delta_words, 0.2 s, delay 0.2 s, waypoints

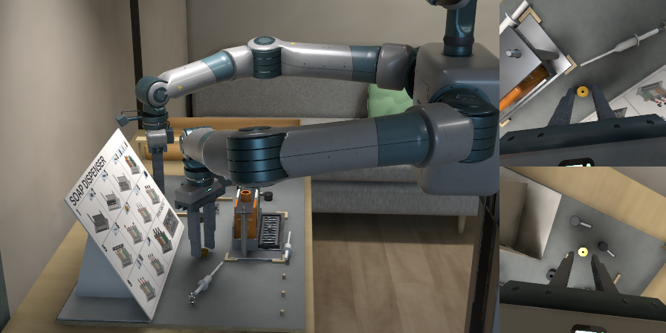R -244 741 1748, 1 100 0, -19 0 98, 41. L -115 787 1492, 1 100 0, -56 1 -83, 40. Base. Camera 1661, 0 37 93, 100 1 0

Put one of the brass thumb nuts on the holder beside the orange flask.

R right 0 tipaway 0 L down 8 tipaway 0 B500500500
